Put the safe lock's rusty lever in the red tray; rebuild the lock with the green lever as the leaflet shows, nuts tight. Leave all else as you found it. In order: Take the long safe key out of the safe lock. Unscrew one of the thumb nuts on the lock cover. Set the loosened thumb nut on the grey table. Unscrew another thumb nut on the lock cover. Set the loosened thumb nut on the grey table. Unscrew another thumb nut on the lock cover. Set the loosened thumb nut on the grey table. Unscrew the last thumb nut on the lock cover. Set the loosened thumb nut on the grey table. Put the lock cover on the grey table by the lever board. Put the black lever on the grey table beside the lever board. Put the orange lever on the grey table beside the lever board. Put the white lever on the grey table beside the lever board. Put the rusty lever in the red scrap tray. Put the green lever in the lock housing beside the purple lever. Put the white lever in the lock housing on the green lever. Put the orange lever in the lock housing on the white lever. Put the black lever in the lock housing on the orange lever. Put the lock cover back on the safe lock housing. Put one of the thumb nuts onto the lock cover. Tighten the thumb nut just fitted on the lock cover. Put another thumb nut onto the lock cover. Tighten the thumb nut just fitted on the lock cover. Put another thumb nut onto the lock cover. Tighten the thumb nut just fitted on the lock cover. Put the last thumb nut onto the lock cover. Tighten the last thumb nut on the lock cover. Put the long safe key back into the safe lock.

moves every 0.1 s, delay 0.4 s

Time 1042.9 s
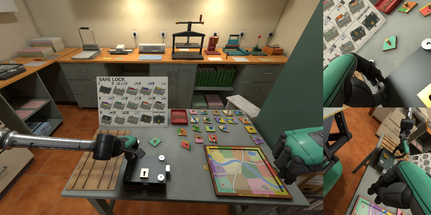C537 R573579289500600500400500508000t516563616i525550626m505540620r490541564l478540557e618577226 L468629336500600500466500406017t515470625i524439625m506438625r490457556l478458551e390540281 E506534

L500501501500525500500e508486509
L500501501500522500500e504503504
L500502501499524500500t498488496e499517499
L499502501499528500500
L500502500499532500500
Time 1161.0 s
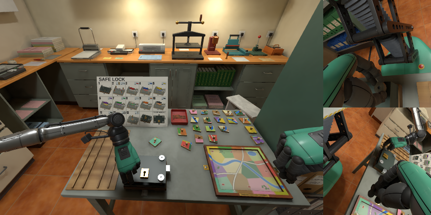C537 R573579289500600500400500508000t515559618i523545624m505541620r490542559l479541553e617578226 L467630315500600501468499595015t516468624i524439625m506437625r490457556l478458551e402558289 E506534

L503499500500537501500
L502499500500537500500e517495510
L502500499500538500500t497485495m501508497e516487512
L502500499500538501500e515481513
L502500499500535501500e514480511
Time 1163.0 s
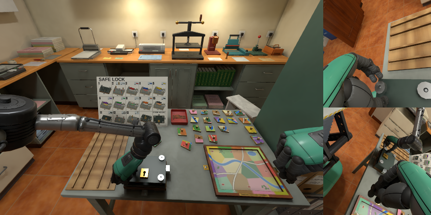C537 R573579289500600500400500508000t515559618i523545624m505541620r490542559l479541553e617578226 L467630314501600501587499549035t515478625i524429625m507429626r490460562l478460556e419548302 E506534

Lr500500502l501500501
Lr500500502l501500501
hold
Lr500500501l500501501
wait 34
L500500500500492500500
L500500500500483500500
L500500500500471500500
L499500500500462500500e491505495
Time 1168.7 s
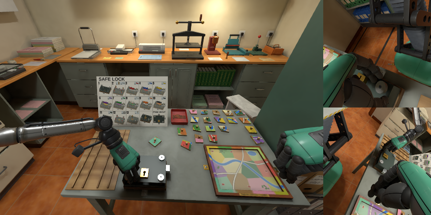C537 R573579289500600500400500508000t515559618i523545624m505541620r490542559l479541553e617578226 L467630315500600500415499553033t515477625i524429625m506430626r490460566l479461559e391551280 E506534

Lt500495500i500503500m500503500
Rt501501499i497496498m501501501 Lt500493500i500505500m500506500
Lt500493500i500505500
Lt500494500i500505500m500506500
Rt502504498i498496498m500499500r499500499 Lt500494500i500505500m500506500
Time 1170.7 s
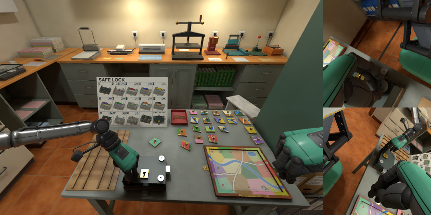C537 R573580289500600499400500508000t516561617i523544623m505541620r490542558l479541553e617578225 L467631316500600501420499560003t510461623i524439626m506447623r490460559l479460553e392552282 E506534

Rt502506497i498494498m500499500r500501500l500500499 L498500496500529500500l500499499e518500515
Rt502506497r500501499 L496501497499529501500r500499499e518500514
Rt502500500i499498499m500502501 L495501497499529501500t509486494r499499499
Rt501497501i500499499m501503502r500499500l500500501 L495501498500529501500i497514495
Rt502498501i500498499r500499501 L495501498500529501500
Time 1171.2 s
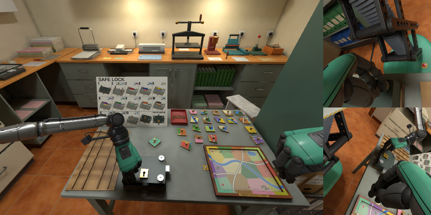C537 R573579289500600500400500508000t515559619i522545623m505541621r490542558l478541553e617578225 L468630315501600501459499591000t508454620i525440626m505450622r490458557l479459551e401553290 E506534

Rt502503499i499497499m500501501 L494501499500529502500
Rt501502499 L494501499500529502500
Rt501499500i499499499m500503501 L494501500500529501500t509485494e514495509
L494501501499529501500
Rt502503499i499497499m500501501 L494501502500529502500
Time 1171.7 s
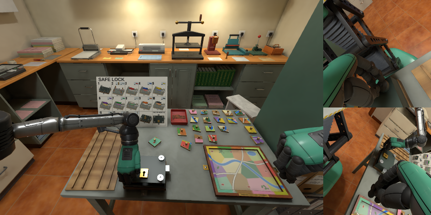C537 R573579289499600500400500508000t516558619i523545623m505541621r490542558l478541553e617578226 L468630315501600501510499599000t509454621i525440626m505449622r489457556l479458551e409553296 E506534

Rt503509495i498494497m500498499r500501499l500500499 L494502502500527502500t508483493i497514495
Rt502507497i499495498m500499500 L494502502500522501500
Rt502502500i500498499m500502502 L494502503500515501500
Rt502501500
Rt501497501i499500500m500504502l501500501
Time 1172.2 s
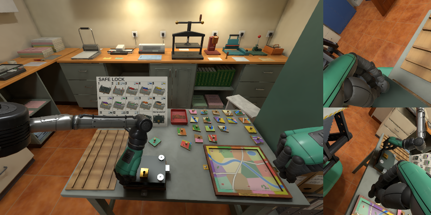C537 R573579289499600500400499508000t515558618i522544623m505541620r490542558l478541553e617578226 L468629314501600500557499582000t510456622i525439626m505450622r489457556l479458551e416551300 E506534

Rt501496501i499500500m501504502r500499501
Rt501499500i499498499m500503501
Rt502504498i499496498m500501501 L495503504501501501500
Rt502506497i499496498m500501501
Rt503507497i499495498m500500501r500501499l500500499 Lt505482492m501503499
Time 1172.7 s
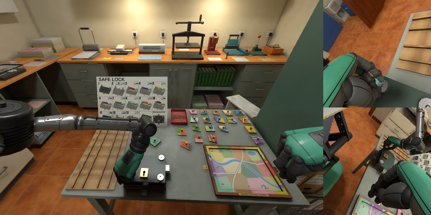C537 R573579289499600500400499508000t515558618i522545623m505540620r490542558l479541553e617578226 L468629314502600500567499574000t510456622i524439626m505450622r489457556l479458551e417551301 E506534

Rt502505498i499496499m500501501
Rt502502499i499498499m500502501
Rt501496502i499500500m501505503 L494503504
Rr500499501l500500501
Rt502500500i499498499m500503502
Rt501498501i500499499m500504502
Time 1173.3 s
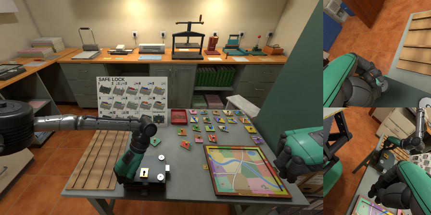C537 R573579289499600500400499508000t515559618i523545624m505540620r490542558l479541552e617578226 L468629314502600500567499574000t511456622i524439626m506450622r489457556l479458551e417551301 E506534

Rt501499500i500498499 Lt503481492
Rt502503499i499497499m500502502
Rt502505497i499496498m500501501r500501500
Rt502504498r499501499l500500499
Rt502501500i499498499m500503502
Rt502503499i499498499m500501501
Rm500502501 Lt502481491i498514495m500504498
Rt502500500i499498499m500503502
hold
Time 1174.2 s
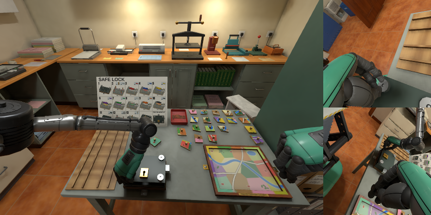C537 R573579289499600500400499508000t515559618i522544623m505541620r489542558l479541552e617578226 L468629314502600500568499574000t511456622i524439626m506450622r489457556l479458551e417551301 E506534

Rt502501499i499497499m500502501
Rt502502499
Rt502503499m500501501
Lt501481492i497513496
Rt502501499m500502501
Rt501498501i500499499m501504502l500500501 Lt500488495i498508497m500502499
Rt502499500i500498499m501503502r500500501 L494502505t500498499i500502499m500501500
Rt502503498i499497498m500501501 Lt500501500i500499500m500499500
Rt501502499i499498499m500502501 Lt500502500i500499500m500498500
Rt501503499i499497499 Lt500503500i500498500m500497500
Rt502506497i499496498m500500501r500500499l500500499 Lt500504500i500498499m501496500
Rt502504498i499496498m500501501 Lt502510501i500494499m501487502r500501502l500501501
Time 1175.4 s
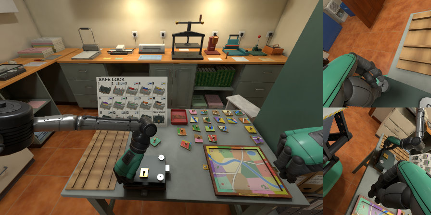C537 R573579289499600500400499508000t516558618i522544623m505541620r489542558l478541553e617578226 L468629314502600500568499574000t511457622i525437626m506451622r489457556l479458551e417551301 E506534

Rt501501499i499498499m500502501 Lt503519502i499490499m501477503r500501504l500501503
Lt505525503i499491500m501471504r501503505l500502506
Rt502503499i499498499m500501501 Lt504519501i499497500m501469505r501501506l500500504
Rt502506497i498496498m500500501 Lt502506501m501482503r500501506l500501505
Rt502505497r500500499 Lt500498500m500502501
Rt502502499i499498499m500502501 L501499499m500509500
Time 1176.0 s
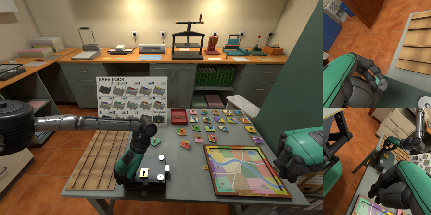C537 R573579289499600500400499508000t515559618i522544623m505541620r489542558l478541552e617578226 L468629314502600500568499574019t513470623i525429625m505444620r489458559l478459553e417551301 E506534

Ri500497499m500502501 Lm500508500r500500501
Rt502503498m500501500 Lm500504500
Ri499496498
Rt502502499i499497499m500501501 Ll500500501
Rt502505498i498496498m500500501
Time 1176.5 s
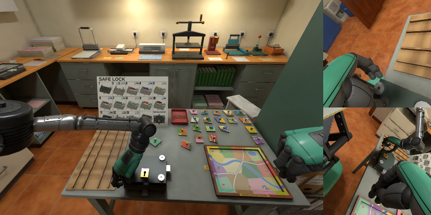C537 R573579289500600500400500508000t515559618i522544623m505540620r490542557l478541552e617578226 L467629314501600501568499574038t515479624i524427625m506425625r490460565l478461559e417550300 E506534

hold
Rt502501500i499498499m500502501
Rt502499501i500499500m501503502r500500501
hold
Rt501498501i499499499m501504502l501500501
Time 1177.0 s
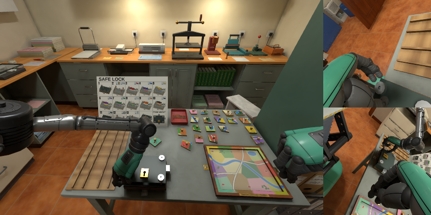C537 R573579289500600500400500508000t515560618i522543623m505540620r490542557l478541552e617578226 L467629314501600501568499574037t515479624i524427625m506427625r490460566l478461560e417550300 E506534

Rt500492503i500501500m501506503r500500501
Rt500493503r500499502l500499502
Rt501499500i499499499m500503502
Rt501501499i499498499
Rt502503499i499497499m500502501r500501499l500501499
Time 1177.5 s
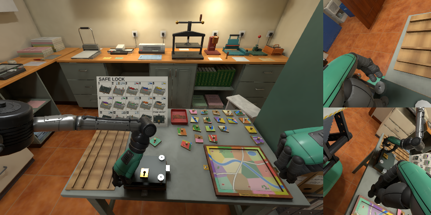C537 R573579289500600500400500508000t515558618i522545623m505540620r490542558l479541553e617578226 L467629314501600501568499574037t515479624i524427625m506427625r490460566l478461560e417550300 E506534

Rt502506497i499496498m500501500r500501498
Rt502504498i499496498m500501501r500501498l500501498
Rt502502499i499497499m500502502
Rt502504498i499497499m500501501
Rt502502499i499498499m500502501
Rt502500500
Rt502501500
Rt502503498i499496498m500501501
Rt502504498
Ri499497499
hold
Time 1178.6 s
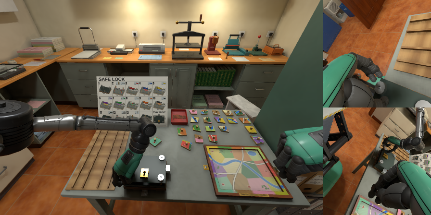C537 R573579289500600500400500508000t515559618i522545624m505540620r490542558l478541552e617578226 L467629314501600501568499574037t515479624i524427625m506427625r490460566l478461560e417550300 E506534

Rt502502499
Rt502501500i499497499m500502502
hold
Rt502499501i500498499m501503502
Rt501495502i500499499m501505502r500500501l501500501
Rt501494503i500501500m501506503r500499501
Rt501496502i499500500m500505503r500499502l501499502
Rt501500500i499498499m500503502r500500501
Rl500500501
Rt502501500r500500499l500500499
Rt502503499i499497499m500502502r500500499l500501499
Rt502502499m500502501r500500499
Rt502498500i500499499m501503502
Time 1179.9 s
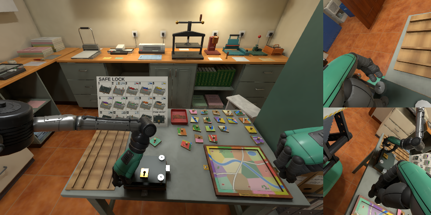C537 R573579289500600500400500508000t515559619i522545623m505540620r490542559l479541553e617578226 L467629314501600501568499574037t515479624i524427625m506427625r490460566l478461560e417550300 E506534

Rt502497501i500499499m501504502
Rt502501500i500498499m500503502
Rt502504498i499497499m500501501
Rt501503498r500500499
Rt501500499i499498499m500502501
Rt501501500
Rt502504499i499496499m500501501
Rt502506497i499495498m500500501r500501499l500500499
Rt502499500i499498499m500503502
Rt501493503i500501500m501506503r500500501l500499500
Rt501498501i499499499m501504502l500499501
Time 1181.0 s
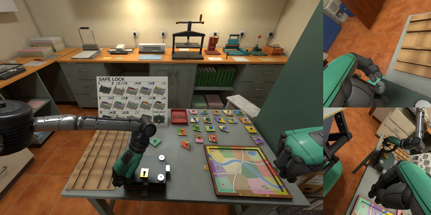C537 R573579289500600500400500508000t515559618i522544623m505540619r490542558l479541553e617578226 L467629314501600501568499574037t515479624i524427625m506427625r490460566l478461560e417550300 E506534

Rt502502499i499497498m500502501l500500501
L500500500500497500500
Rt502504498i499497499m500501501r500500499l500501500 L500501500500492500500t500496500i500503500m500502500l501500499
Rt502507496i499496498m500499500l500500499 L500502500500488500500t500499500i500502500l501500500
Rt502505497i499496498m500500501r500501498l500500499 L500501499500486500500t500499500e497500498
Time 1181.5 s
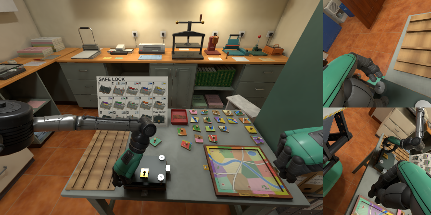C537 R573579289500600500400500508000t515558618i522544623m505540620r490542558l479540553e617578226 L467629314501600501568499574037t515479624i524427625m506427625r490460566l478461560e417550300 E506534

Rt502502499i499497499m500502501 L500500500500488500500t500492499i499504499m500505499r500500498l500500499
Rt502502500i498497499m500501501 Lt499500500i500501500m500501500r500499500l499500500
Rt501500500i499498499m500502501 L499500500t500493499i500504499m500504499r500500499l500500499
Rt501498501i499498499m500503502r500499500 Lt500503501i500499501m500499501r500500501l500500501
Rt501497502i500499500m501504502r500499501 L500499500500500500500t500498501i500503501m500504501
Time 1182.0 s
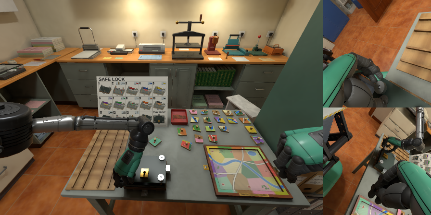C537 R573579289500600500400500508000t515562616i522543622m505540620r490543557l478541552e617578226 L468630314500600501554499584033t515477624i524430625m506429625r490460566l479461560e416551300 E506534

Rt502500500i499497499m500502501 Lt500498501i500503501m500504501
Rt502499500i499497498m500502501 Lt500495500i500506500m500505500
Rt501497502i499498499m500503502l501500501 Lt500495500i500507500m500506500
Rt502501500i499497499m500501501 Lt500499500i500507500m500506500
Rt502503498i499496498m500499500l501500500 Lt500495499i500503499m500503499
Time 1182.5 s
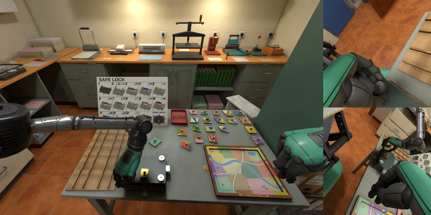C537 R573579289500600500400500508000t515560618i523546624m505541620r490542557l478541552e617578226 L467630315500600501551499586025t515473625i524433626m506434626r490460566l478461560e416552300 E506534

Rt501499500i499498499m501502501 Lt501487496i499506497m500506497r500500498l500500498
Lt502480493i498509496m499508495r500500497l501500497
Rt502502499i499498499m500501500 Lt502480493i498509497m499509496r500500497
Rt501501500i499498499 Lr500500497l501499497
Rt501502499m500500501 Lr500500497
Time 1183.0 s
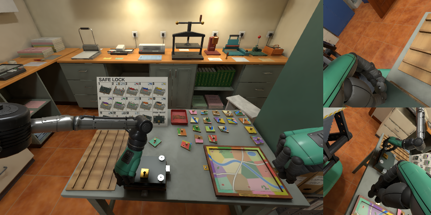C537 R573579289500600500400500508000t515560618i522543623m505542621r490542558l479541553e617578226 L467630315500600501551499586014t515469624i524440626m506440626r490460566l479461560e416552300 E506534

Rt502503498i499497498m500500501l499500500 Lt503482494r500500497l500500498
Rt502502499i499498499 Lr500499497l500500498
Rm500501500
Rt502503498i499498499m500500499 Lr500499497l500499498
Rt502503499m500501500
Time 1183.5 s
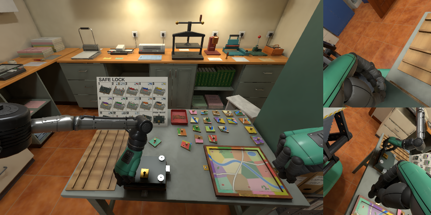C537 R573579289500600500400500508000t515559618i522544623m505541621r490542558l479541552e617578226 L467630315500600501551499586010t514467624i523441625m506441625r490460561l479460555e416552300 E506534

Rt502505498i499496498m500499500
Rt503507497i499495498m500499500r500501499l500501499 Lr500499499l500499498
Rt502504498i500497499m500500501
Rt502499500i500499500m500502501
Rt501497502i500499500m500503502r500499501l501499501
Rt501498501m500502501
Rt501499500i499498499 L500500499500503500500
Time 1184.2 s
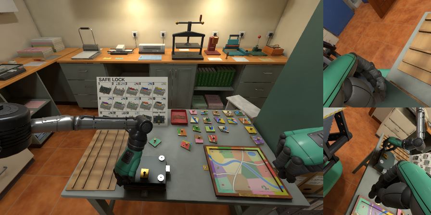C537 R573579289500600500400500508000t515560618i522544623m505541621r490543557l478542552e617578226 L467630315500600501551499586010t514467624i523441625m506441625r490458556l479459551e416552300 E506534

Rt501497501i499499499m501504502r500500501l500500501 L500500499500506500500
Rt501499500i499498499m501502501 L500500499500510500500
Rt502503498i499497498m500501500 L500500500500513500500
Rt501503499i499497499m500501501 L500500500500514500500
Rt502504498i499497498m500501501r500500499l500500499 L500500500500514500500
Rt502506497i499496498m500500501 L500500500500514500500t499482494i499509497m500506497r500499499
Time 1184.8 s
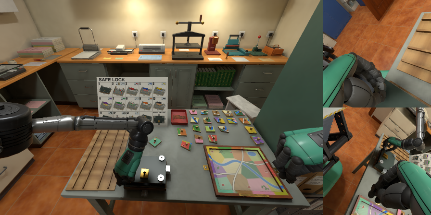C537 R573579289500600500400500508000t515559618i522544623m505541620r490542558l479541553e617578226 L467631314500600501558499581010t516467624i523441625m506442625r490458556l478458551e417551300 E506534

Rt502502499i499498499m500501501 L499500500500514500500t500482494i499509497m500507497
Rt502503499i499497499m500499500 L499500500500514500500
Rt502500500m500501500 L499500500500514501500e503494503
Rt502498501i499498499m500502501 L499500500500511501500
Rt502497502i499498499 L499500500500508500500t499481493i498510497m500507497
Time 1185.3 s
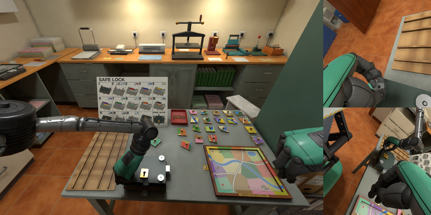C537 R573579289500600500400500508000t515562616i522543622m505541620r490542558l478541552e617578226 L468631314501600500577499564007t517465624i524442625m505443624r490457556l478458551e418551301 E506534

Rt502500500i499497498m500501501
Rt502501499i499496498m500499500
Rt502501499i499497499m500499500 Lm501508496
Rt502503499i499497499r500501499 L499500500
Rt503503499i498496498m500499500l500501499 Li497511496m500508496
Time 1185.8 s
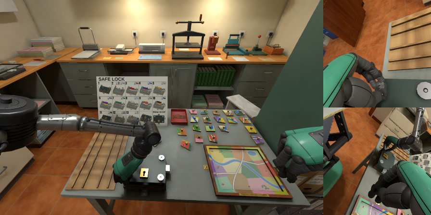C537 R573579289500600500400500508000t515561617i522544623m505542620r490542558l479541552e617577226 L467630314501600500587500549007t518465624i524442625m505443625r490457555l478458551e419548302 E506534

Rt502499501i499498499m501501501 Lt499484494i498507497m500505497r500500501l500500501
Rt502497501 Lt498496498i499498499m500496499r500502505l500501504
Rt501496502i500499500m501502501r500499501l500500501 Lt497509500i501489500m501487501r499500507l501503506
Rt501494503i499500500m500504502l501499501 Lt497513500i501487500m501486501r500502508l501502506
Rt500493504r500499502l501499502 Lt498514500i500489500m500488501r500502506l500501505
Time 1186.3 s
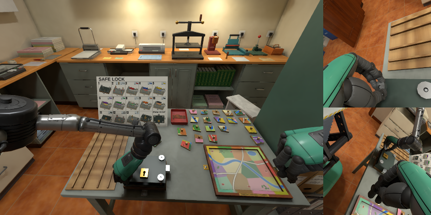C537 R573579289500600500400500508000t515564616i522543622m505541620r490543557l478542552e617578226 L467630314500600500587499549007t518465624i524442625m506444624r490457556l478458551e419549302 E506534

Rt501496502i498498499 Lt499507500i499495500m500495500
Rt501502499i498496498m500500501 Lt500502500m500499500
Rt502502499i499496498m500501501r500500499
Rm500501501l500500499
hold
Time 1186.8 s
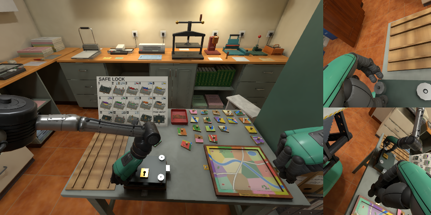C537 R573579289500600500400500508000t515559619i522546624m505542620r490542559l479541553e617578226 L467630314500600500587500549036t515479624i524428625m506428625r490460566l479461559e419548302 E506534

hold
Rt502502499r500501500
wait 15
L500497500500499500500
L500495500500497500500
L500494500500495500500
L499494500500495500500
L499494500500495500500
